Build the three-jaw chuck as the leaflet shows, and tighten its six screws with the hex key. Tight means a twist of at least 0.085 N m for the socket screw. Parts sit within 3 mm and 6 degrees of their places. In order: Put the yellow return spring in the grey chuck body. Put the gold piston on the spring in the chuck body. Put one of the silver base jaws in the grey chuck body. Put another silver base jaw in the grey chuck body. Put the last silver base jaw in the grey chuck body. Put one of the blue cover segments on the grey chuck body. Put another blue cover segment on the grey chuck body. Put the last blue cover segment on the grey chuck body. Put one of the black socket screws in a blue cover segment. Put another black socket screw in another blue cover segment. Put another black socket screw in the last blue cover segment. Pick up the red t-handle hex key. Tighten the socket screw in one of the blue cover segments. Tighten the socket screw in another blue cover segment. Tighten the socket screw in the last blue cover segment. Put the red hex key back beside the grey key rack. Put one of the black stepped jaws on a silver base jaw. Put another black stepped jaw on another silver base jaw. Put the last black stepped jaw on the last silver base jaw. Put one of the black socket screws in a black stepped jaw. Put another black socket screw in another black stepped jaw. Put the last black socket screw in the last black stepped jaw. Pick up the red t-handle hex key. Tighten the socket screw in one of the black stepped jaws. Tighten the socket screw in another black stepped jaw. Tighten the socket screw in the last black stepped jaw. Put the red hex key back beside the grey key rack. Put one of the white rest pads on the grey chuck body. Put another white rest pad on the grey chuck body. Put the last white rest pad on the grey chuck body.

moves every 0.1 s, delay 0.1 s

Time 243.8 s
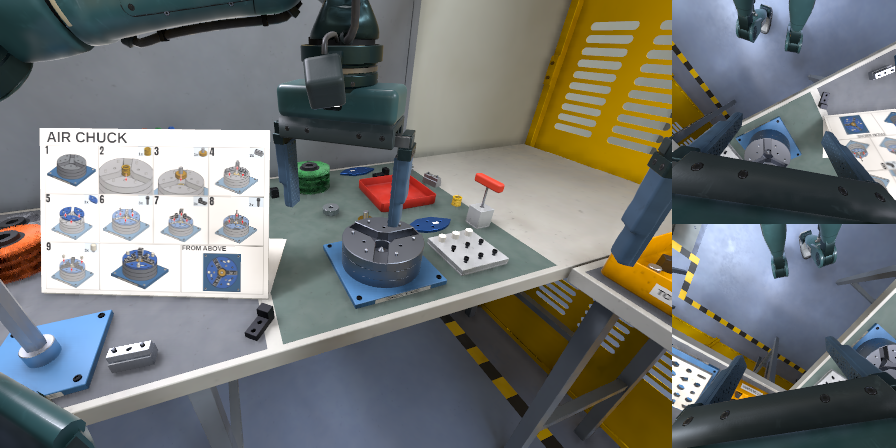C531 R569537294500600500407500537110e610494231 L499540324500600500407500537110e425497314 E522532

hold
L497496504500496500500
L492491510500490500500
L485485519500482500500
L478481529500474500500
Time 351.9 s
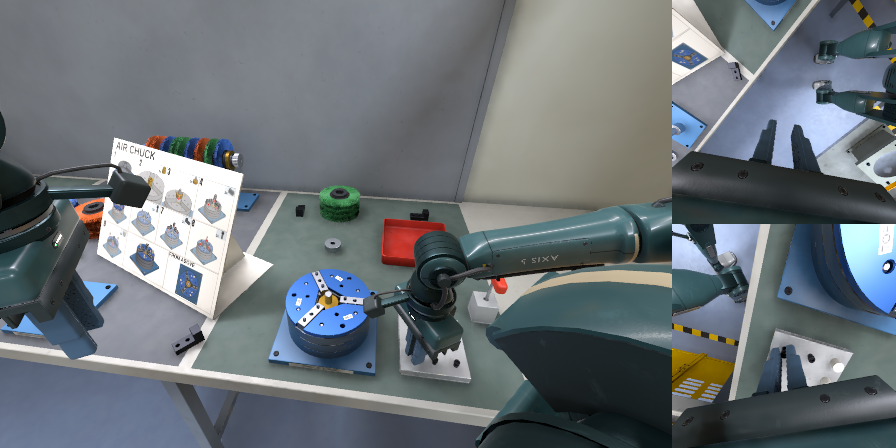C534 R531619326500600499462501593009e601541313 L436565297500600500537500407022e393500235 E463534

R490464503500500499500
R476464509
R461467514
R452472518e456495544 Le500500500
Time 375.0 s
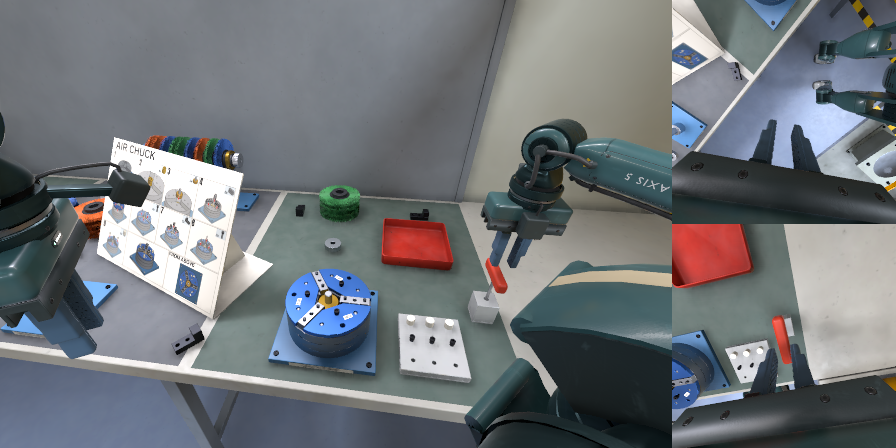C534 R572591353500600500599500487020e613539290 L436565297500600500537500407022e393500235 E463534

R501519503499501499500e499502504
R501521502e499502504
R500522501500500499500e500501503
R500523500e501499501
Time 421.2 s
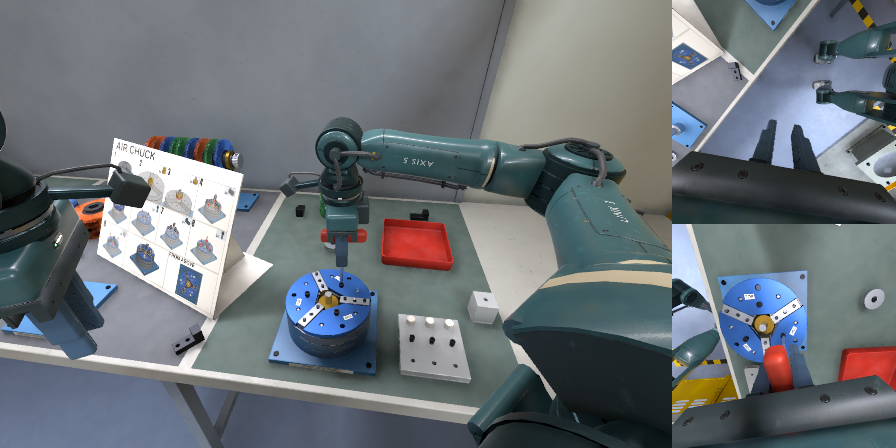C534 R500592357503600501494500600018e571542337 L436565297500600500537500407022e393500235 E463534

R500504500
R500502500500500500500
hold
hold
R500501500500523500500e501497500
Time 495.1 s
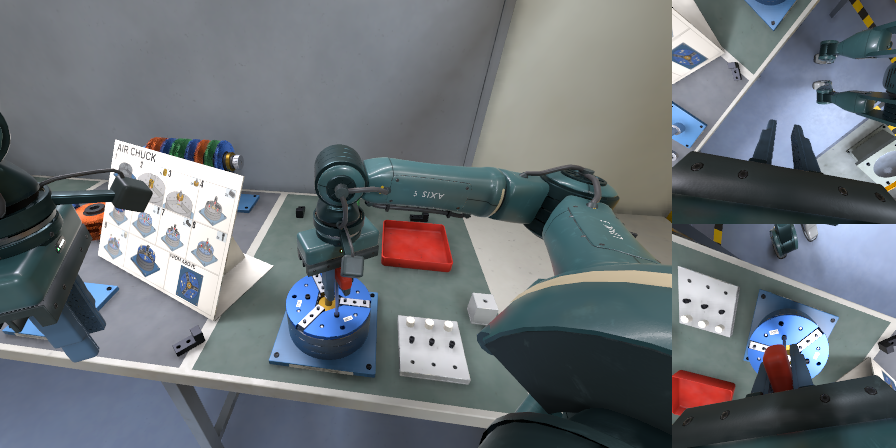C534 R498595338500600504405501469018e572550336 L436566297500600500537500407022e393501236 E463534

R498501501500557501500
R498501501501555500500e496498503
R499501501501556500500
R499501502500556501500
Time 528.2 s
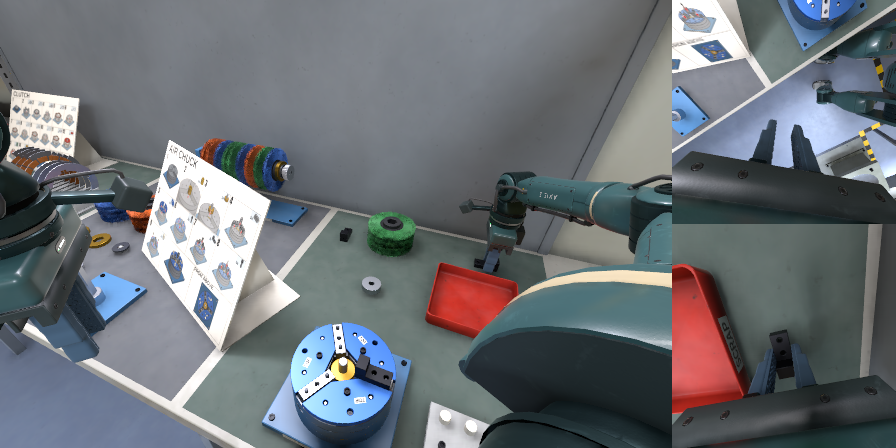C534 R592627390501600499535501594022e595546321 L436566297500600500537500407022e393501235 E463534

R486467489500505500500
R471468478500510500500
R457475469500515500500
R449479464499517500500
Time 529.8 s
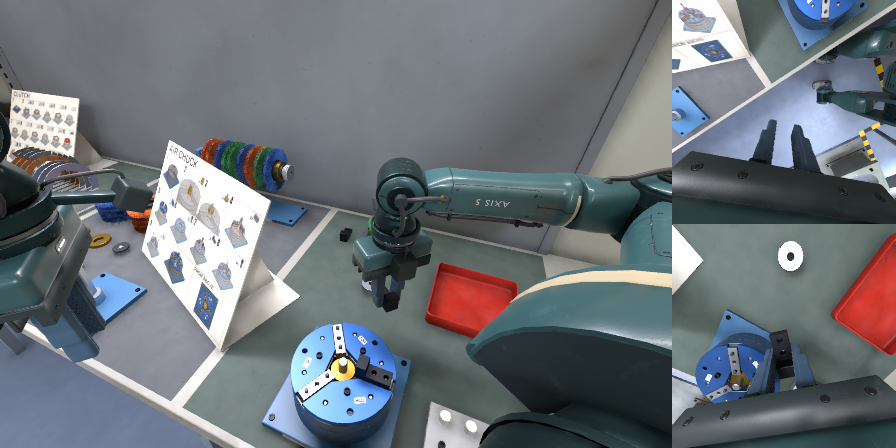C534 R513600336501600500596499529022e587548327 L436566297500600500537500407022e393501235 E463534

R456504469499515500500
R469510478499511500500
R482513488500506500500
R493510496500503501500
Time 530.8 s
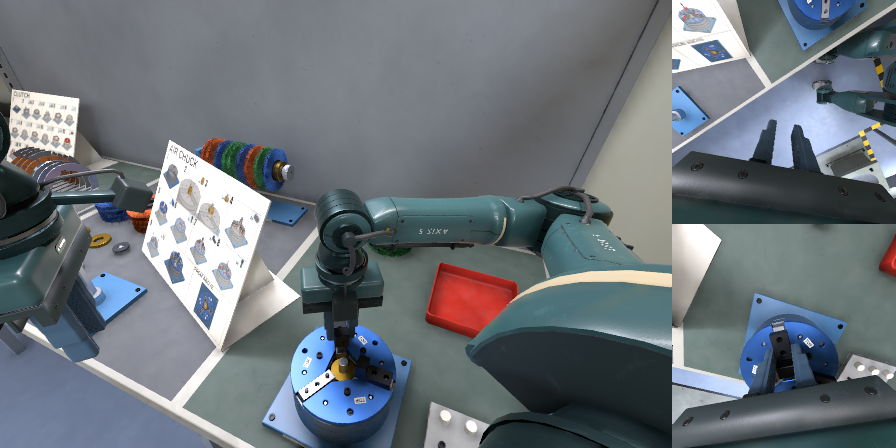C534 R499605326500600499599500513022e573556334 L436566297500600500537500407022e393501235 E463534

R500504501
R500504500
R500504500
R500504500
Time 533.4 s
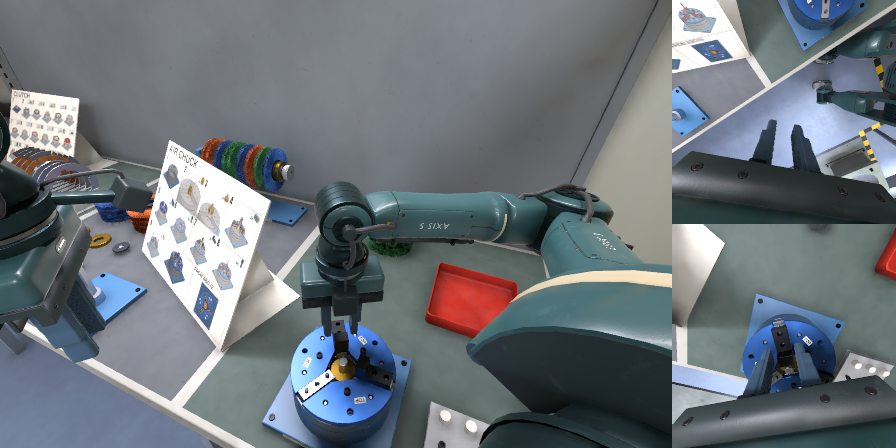C534 R499601327500600500599500513030e573556335 L436566297500600500537500407022e393501235 E463534

R501492539507506498500
R501499553510508497500
R502504562512508497500
R503507565512508497500
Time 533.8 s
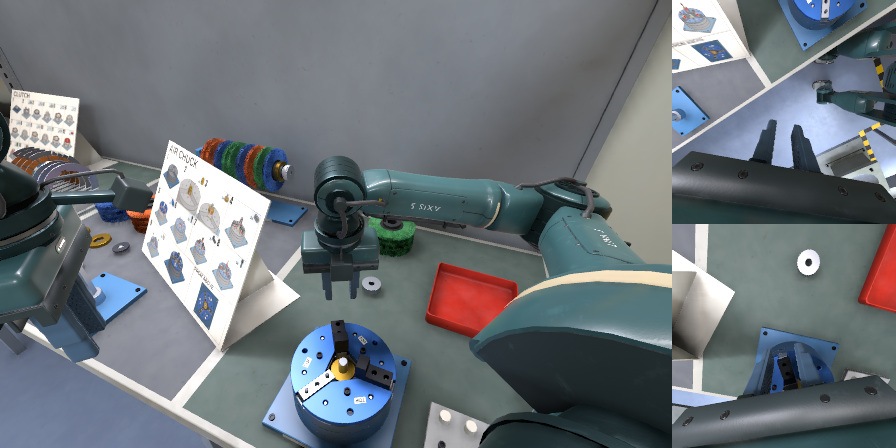C534 R500598344504599511600496503030e572554335 L436566297500600500537500407022e393501235 E463534

R503508565513509498500
R502508564513509499500
R502509565514508499500
R502511565514508499500
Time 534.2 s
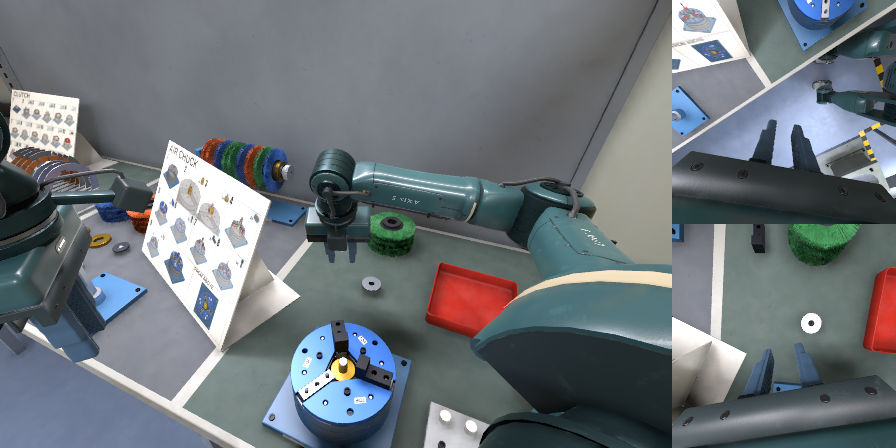C534 R501602371509596527599493490030e569555337 L436566297500600500537500407022e393501235 E463534

R502513564514508500500
R502516562514508500500e482504505
R502518561514508500500
R501517556513507501500
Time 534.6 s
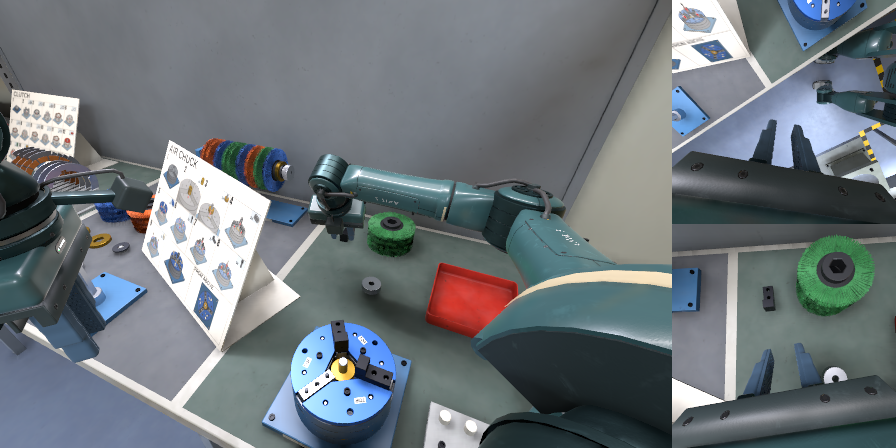C534 R502609401515588545597495476030e559557339 L436566297500600500537500407022e393501235 E463534

R501516548512505501500
R501512536509504501500
R501508522506503500500
R500504511
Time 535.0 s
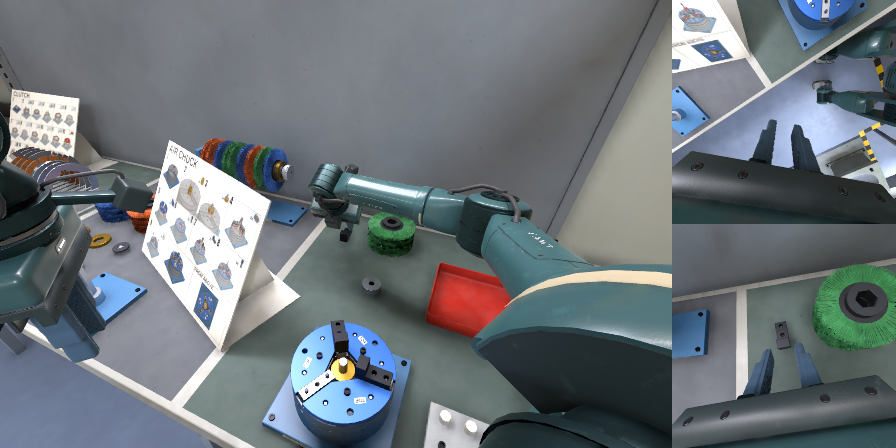C534 R503614416518583554595499469030e553560340 L436566297500600500537500407022e393501235 E463534

hold
hold
hold
R501508503500499501508
R502516506
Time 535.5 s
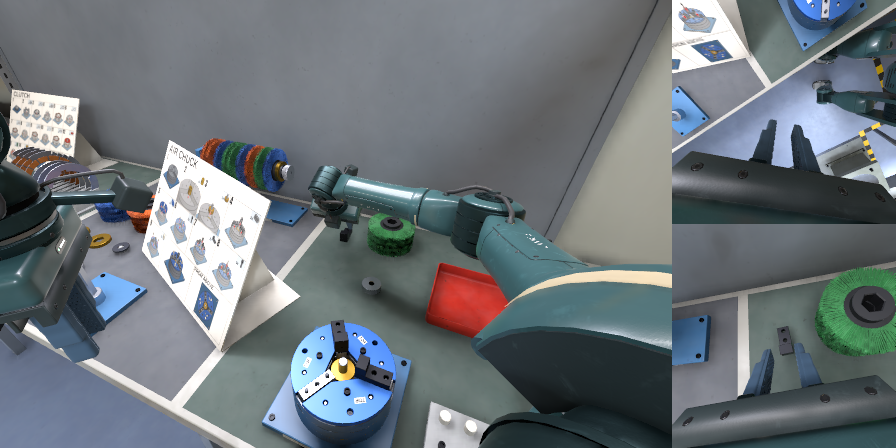C534 R503615417518582555595499469030e551560340 L436566297500600500537500407022e393501235 E463534

R503518508
R503515509
R503513509
R503513509
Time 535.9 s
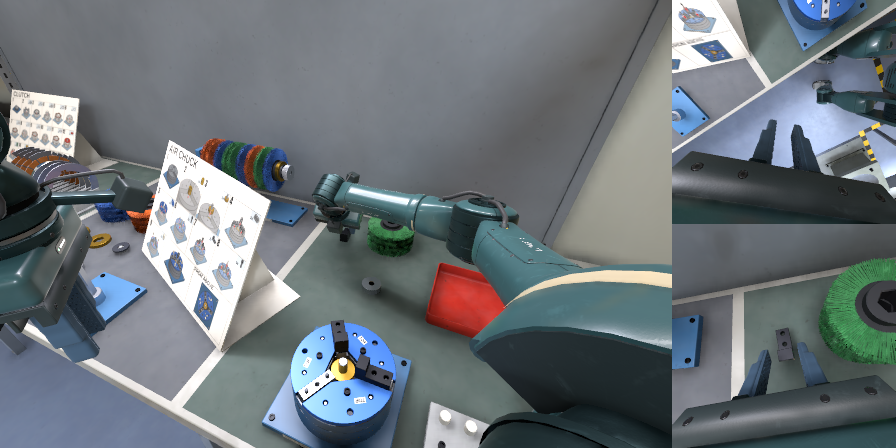C534 R505622421517582555595500470038e548563340 L436566297500600500537500407022e393501235 E463534

R502512508
R502511507
R501506504
hold
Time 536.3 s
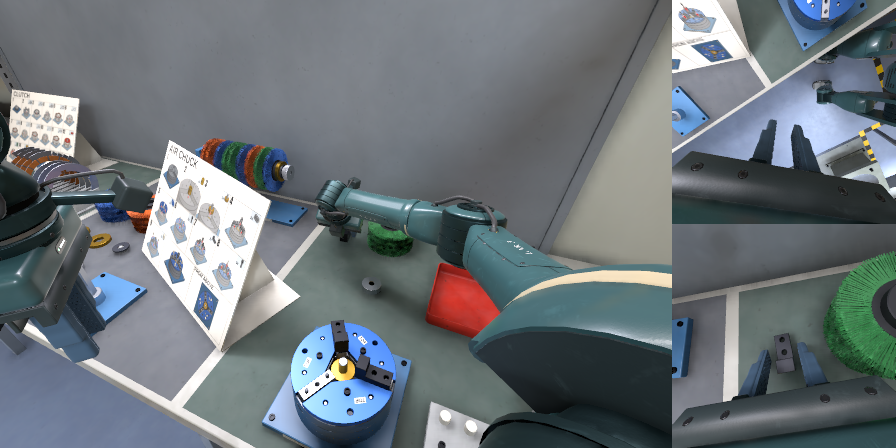C534 R506626424517582555595500470038e546565340 L436566297500600500537500407022e393501235 E463534

R500500501
hold
hold
R500499500500500500462
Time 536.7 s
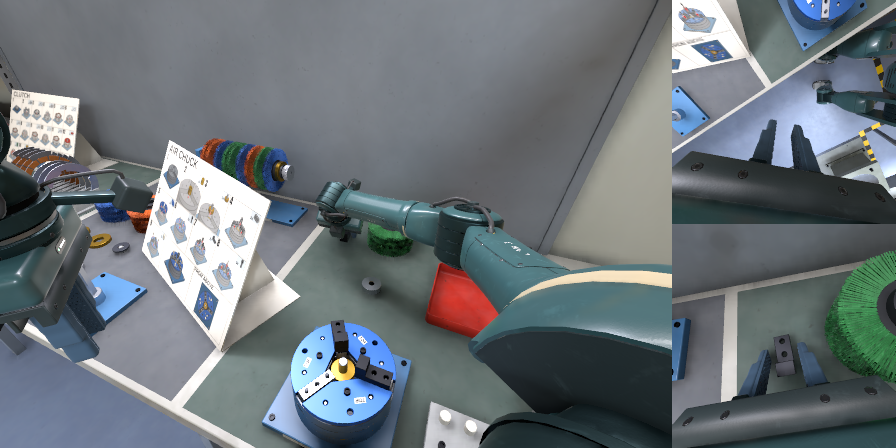C534 R506627424517582555595500470038e545565340 L436566297500600500537500407022e393501235 E463534

hold
hold
hold
hold
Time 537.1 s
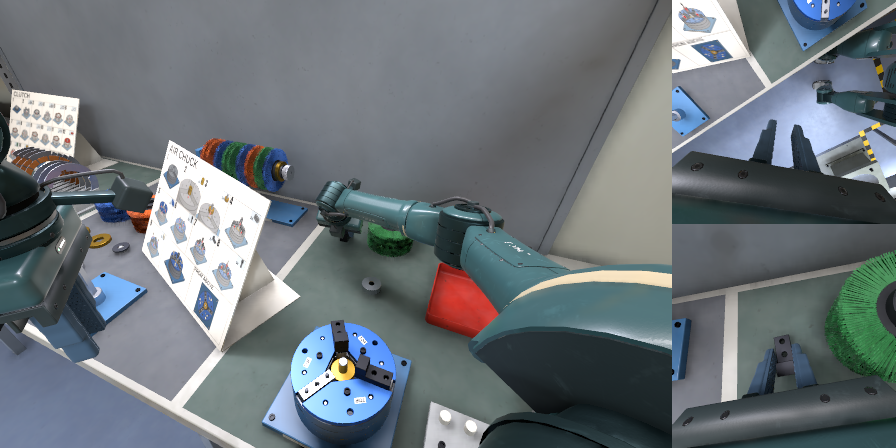C534 R506627424517582555595500470022e545565340 L436566297500600500537500407022e393501235 E463534

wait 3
R500495500
R500487498
R500475492500499500500
R499467481500498500500
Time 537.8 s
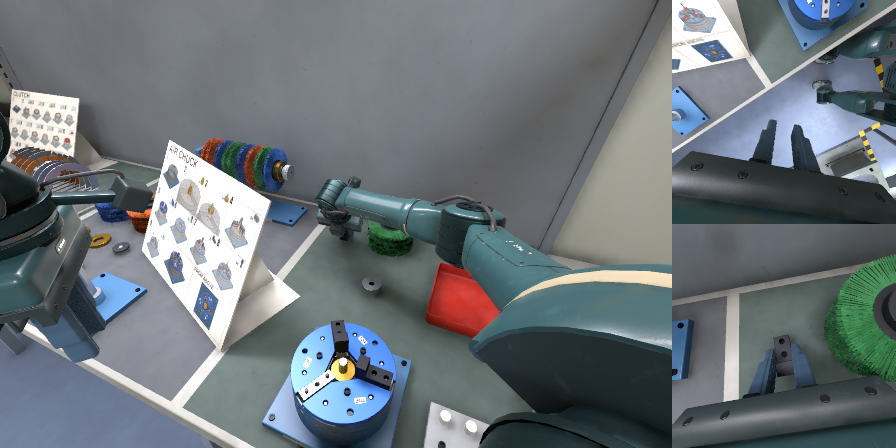C534 R506623423517582555595500470022e548563340 L436566297500600500537500407022e393501235 E463534

R499469463500496500500
R498475447500495500500
R498481438500495499500
R498483436499495499500
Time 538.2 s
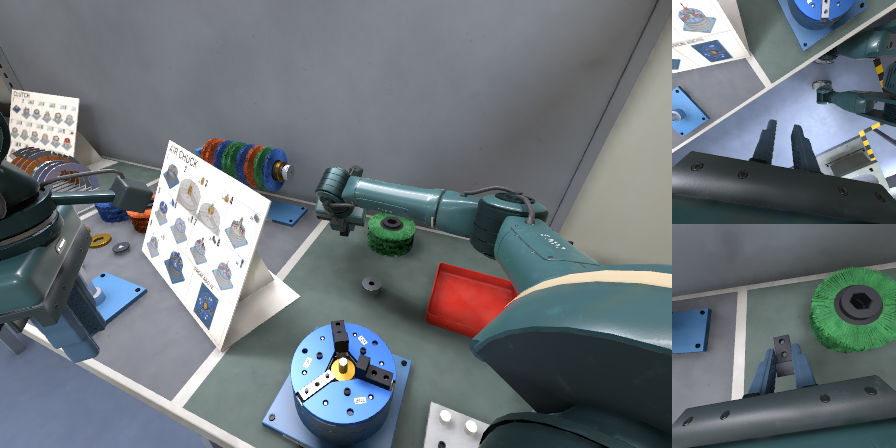C534 R505611407514581557597501476022e563559338 L436566297500600500537500407022e393501235 E463534

R498485435499494499500
R498488436499494500500
R498493438499494500500e516494494
R498496443500495499500e511497496
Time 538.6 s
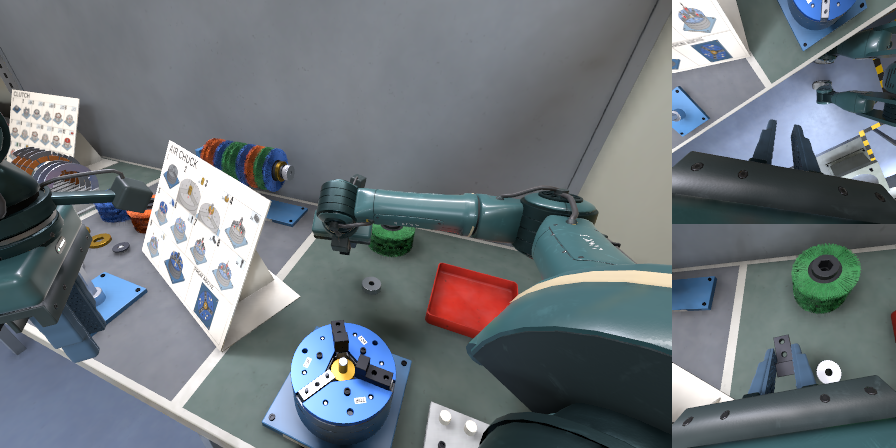C534 R503605380509581557599501484022e573556334 L436566297500600500537500407022e393501235 E463534

R499499457500497499500e504500498
R499500470499498500500e501501499
R499501484
hold
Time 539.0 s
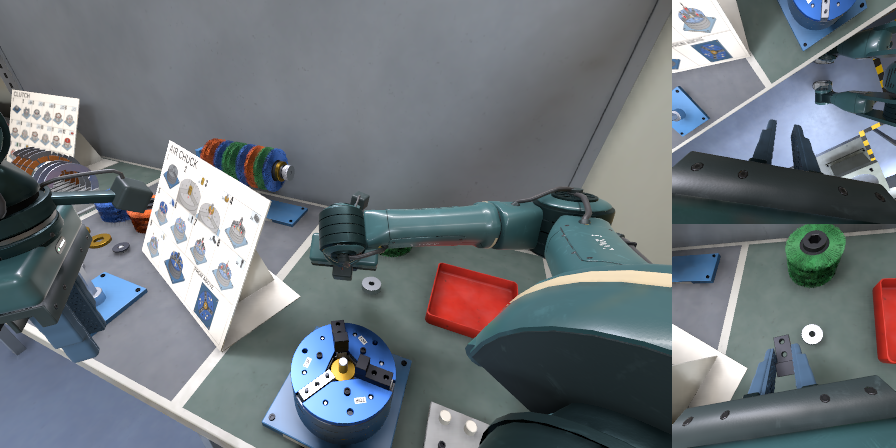C534 R503604364506582557599500489022e574556334 L436566297500600500537500407022e393501235 E463534

hold
hold
B500500499
B498504492
B496510479
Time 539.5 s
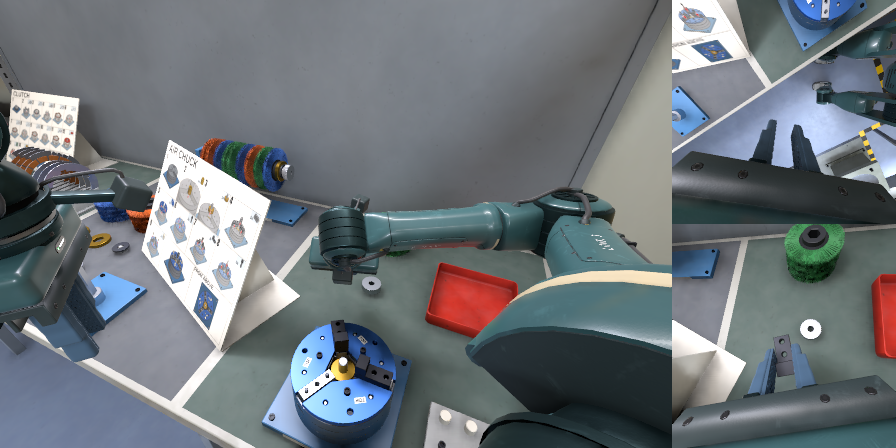C534 R503604363506582557599500489022e575556333 L436566297500600500537500407022e393501236 E463534

B493517464
B491523450
B489528440
B488532432
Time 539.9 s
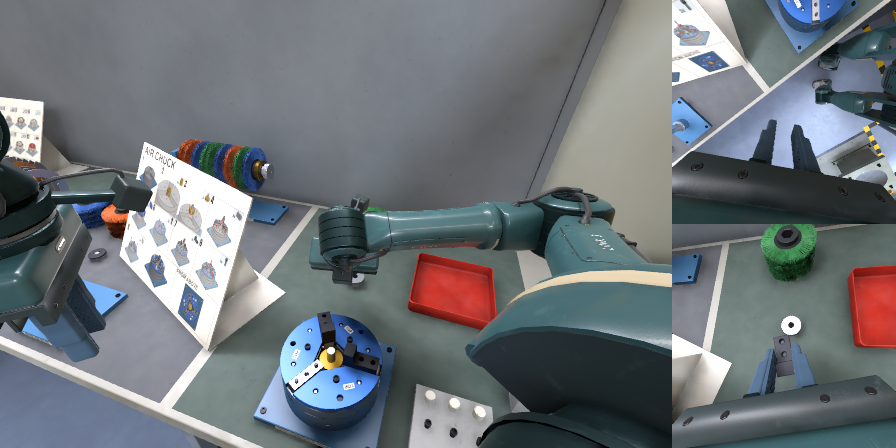C534 R503604363506582557599500489022e576556331 L436566297500600500537500407022e393501236 E463534

B487535425
B487536425
B487535427
B488531433
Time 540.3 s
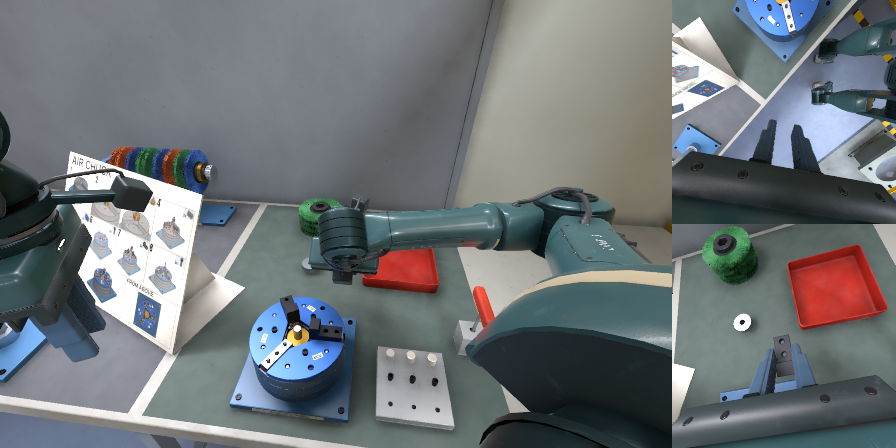C534 R503604363506582557599500489022e574556334 L436566297500600500537500407022e393501235 E463534

B490526442
B492522452
B494516466
B496508482
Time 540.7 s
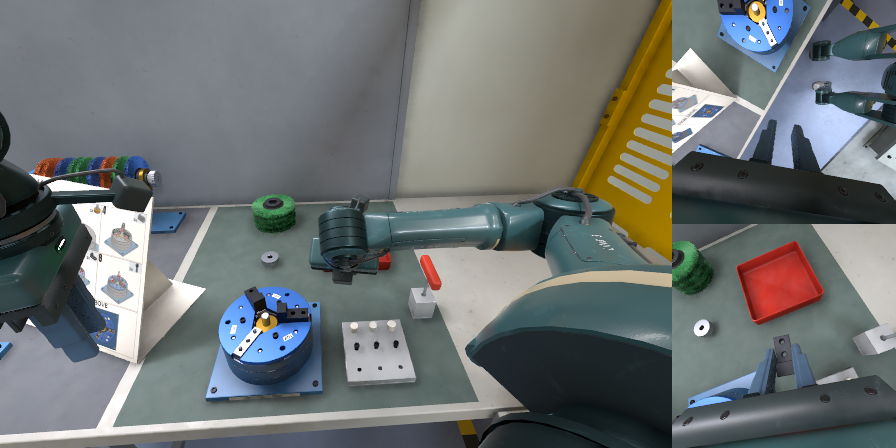C534 R503604363506582557599500489022e574556334 L436566297500600500537500407022e393501236 E463534

hold
hold
hold
hold
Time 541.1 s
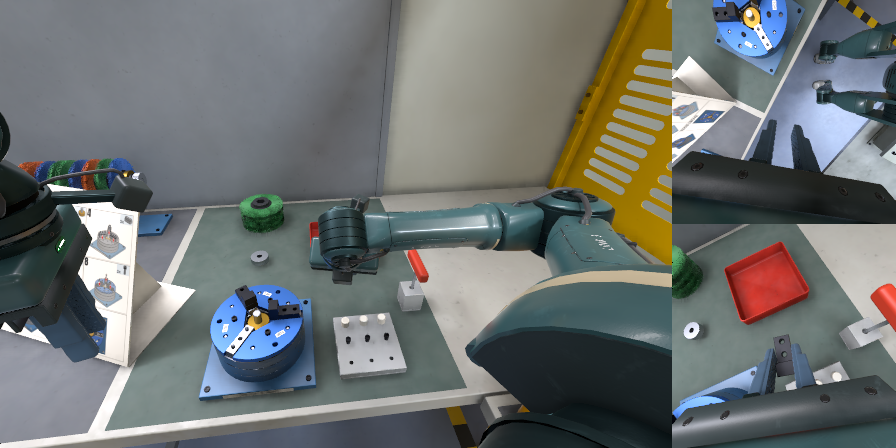C534 R503604363506582557599500489022e574556334 L436566297500600500537500407022e393501235 E463534

hold
hold
hold
R499495499498495498500
R497491497495490495500
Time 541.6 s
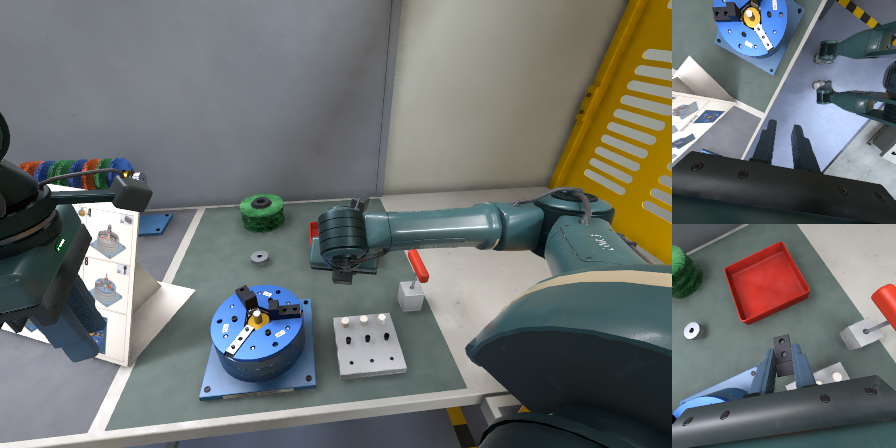C534 R503604363506582557599500489022e574556334 L436566297500600500537500407022e393501235 E463534

R495486495491484492500
R493483493489479490500
R491483491487474489500
R489484489487472490500
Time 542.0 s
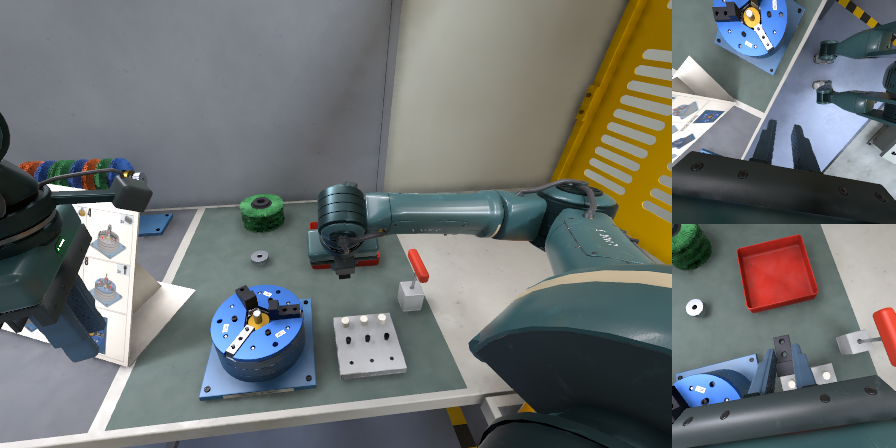C534 R501599362504587548599490511022e574553335 L436566297500600500537500407022e393501235 E463534

R486485488487470491500
R484488487487469492500
R483490487488468493500
R482491486488468495500
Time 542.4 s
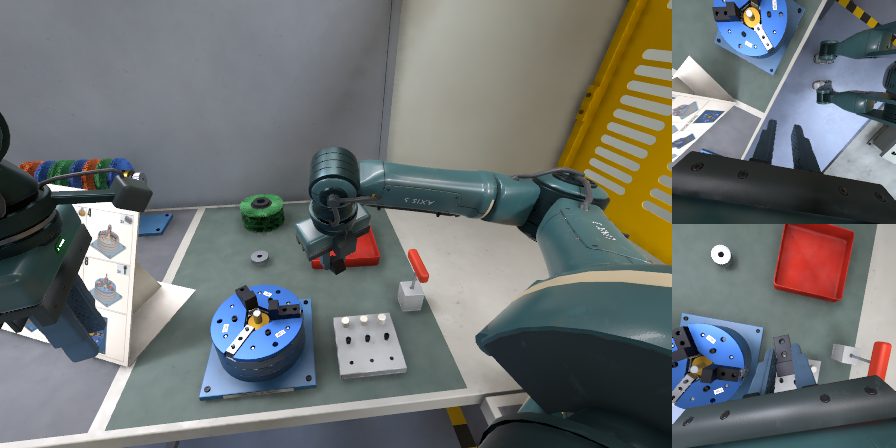C534 R495593357499595531583484553022e570551337 L436566297500600500537500407022e393501235 E463534

R482493485489469497500
R480495483489468498500
R479496483489468500500
R479497483490468501500
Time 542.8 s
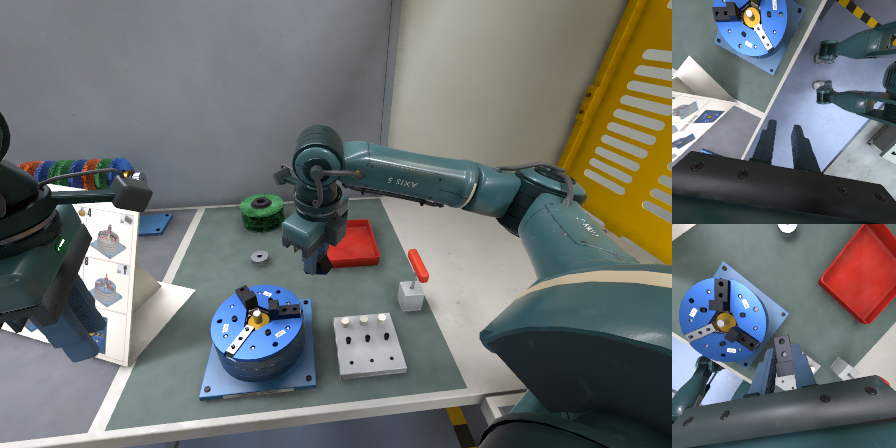C534 R486590349493599510544494590022e562551340 L436566297500600500537500407022e393501235 E463534

R478498483490468503500e485501504
R477499482490468504500e484502504
R477500482491469506500e484505503
R477500482492469508500e484508502
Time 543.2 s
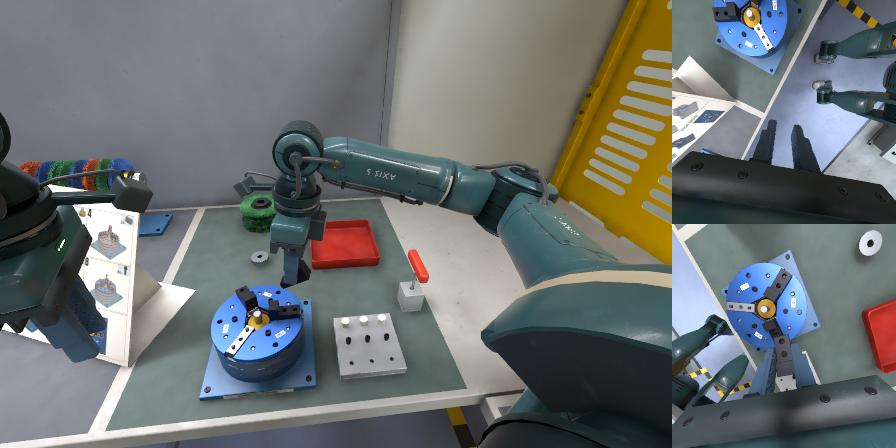C534 R478590343489599493505508600022e557551341 L436566297500600500537500407022e393501235 E463534

R478500483492469509500e484506502
R479502483492469510500
R479502484492469512500
R480504484493469513500
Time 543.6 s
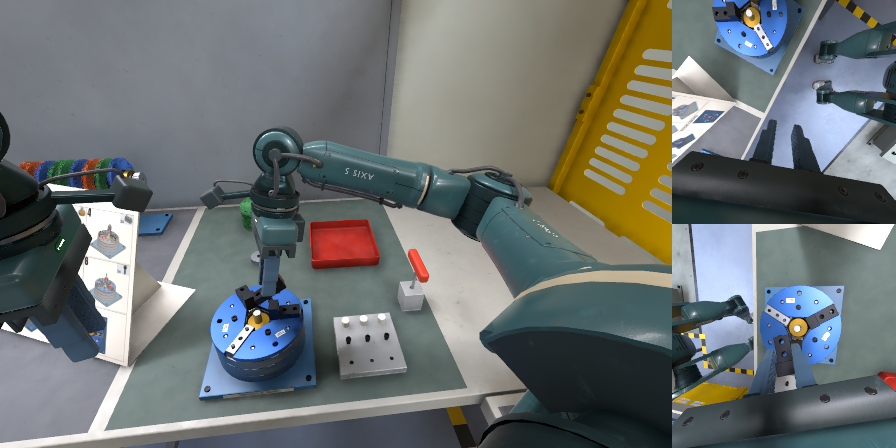C534 R467590335483595472454518587022e548555342 L436566297500600500537500407022e393500235 E463534

R481506485493470515500
R483510486493472516500
R487516490494475516500
R491520492495477515500
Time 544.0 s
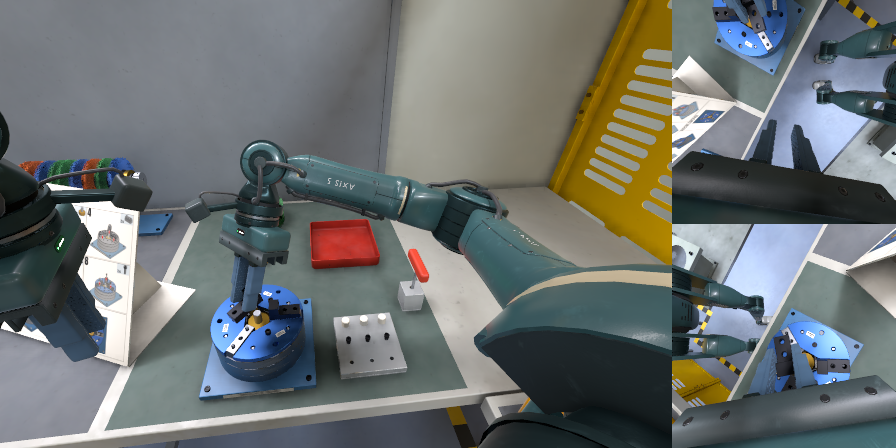C534 R460593329480588456423513562022e544560341 L436566297500600500537500407022e393500235 E463534

R495521495497484511500
R497518498499492507500
R499511500499497503500
hold
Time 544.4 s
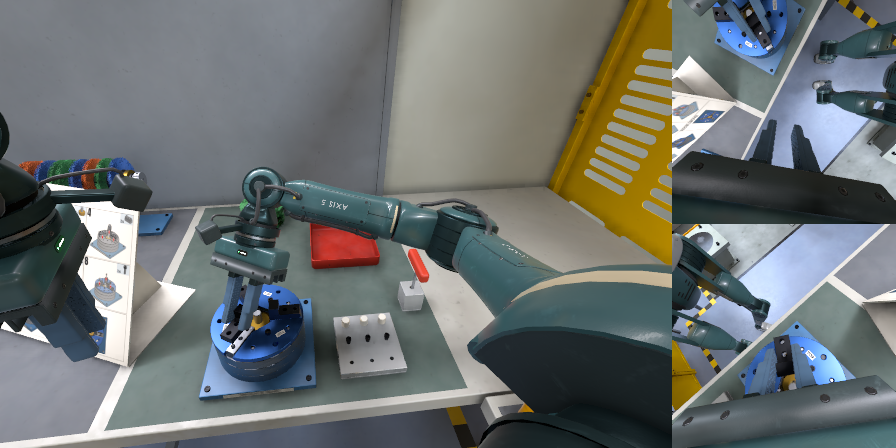C534 R458601327477582447409501541022e543566339 L436566297500600500537500407022e393500235 E463534

hold
hold
R500501499
R501503499500499500500
R501505499
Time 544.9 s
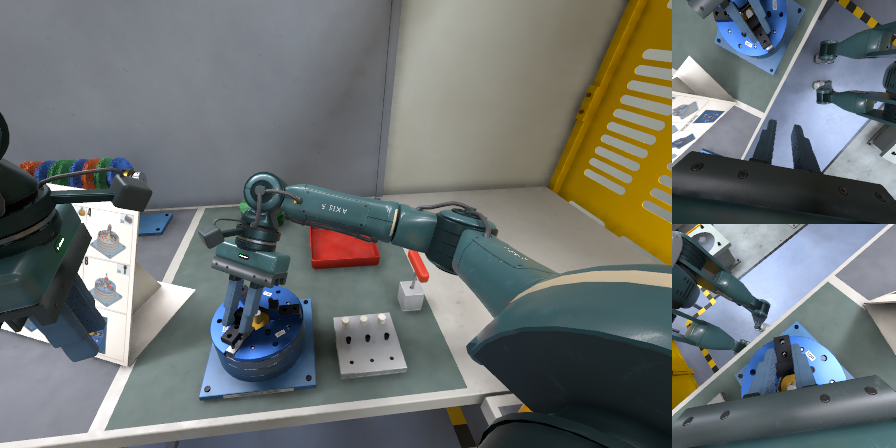C534 R458602327477581446409501541022e543567339 L436566297500600500537500407022e393500235 E463534

R501505499
R500505499
R500505500
R500505500
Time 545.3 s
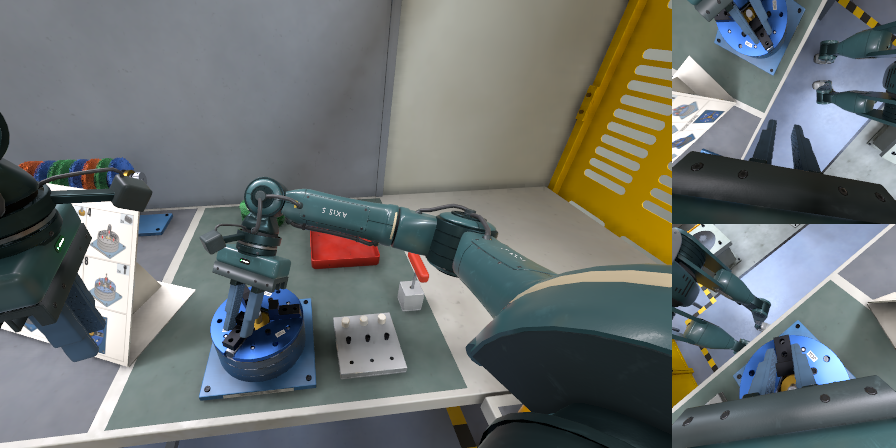C534 R458605326478581446408501540022e543568339 L436566297500600500537500407022e393500235 E463534

R500505500
R500504500
hold
R500502500
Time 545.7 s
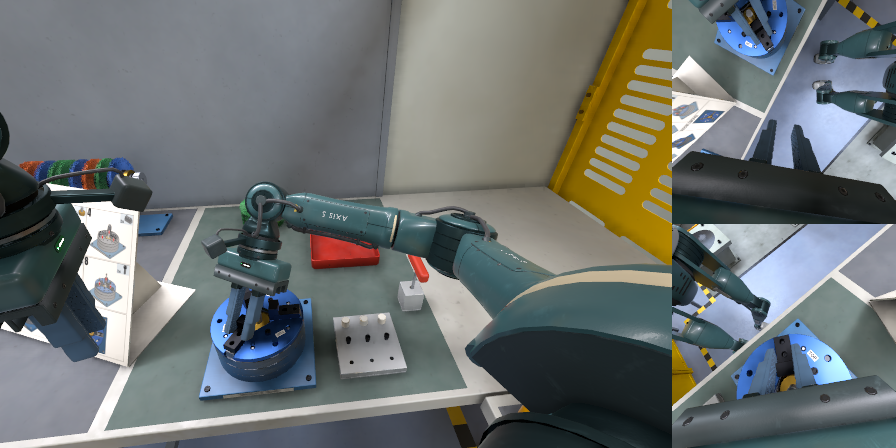C534 R458606327477581446408501540022e543568339 L436566297500600500537500407022e393501236 E463534

hold
hold
R500500500
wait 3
R500500500500500500510 L500492500
R500500500500500500508 L500482500
L500473500
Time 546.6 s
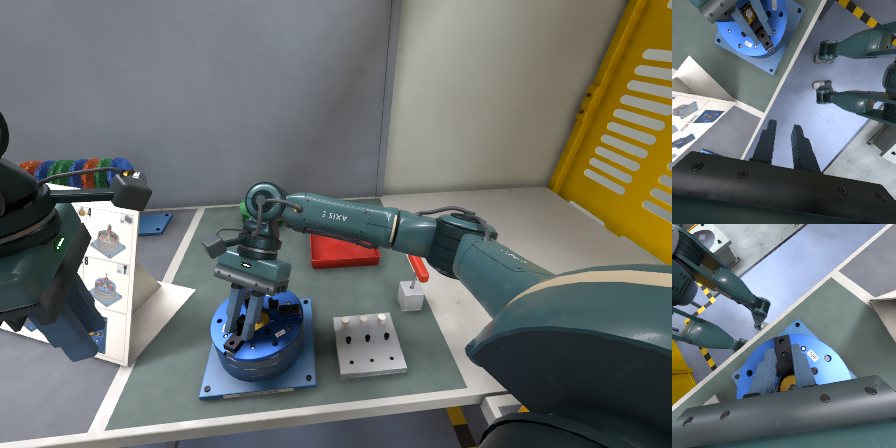C534 R458606326478581446408501540026e543568339 L436564297500600500537500407022e393499235 E463534

R500499500 L500470500
R500494500 L500473500
R500487500 L500481500
R500480500 L500490500
